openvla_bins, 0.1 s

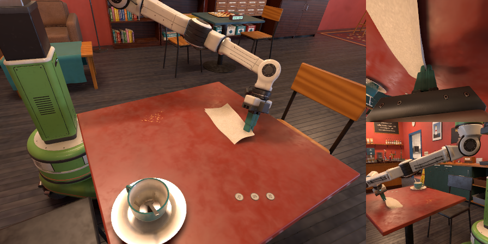R 253 25 801, -26 93 25, 88 12 46, 2. Camera 1249, 3 -81 -59

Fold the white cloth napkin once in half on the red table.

128 128 128 128 127 128 0
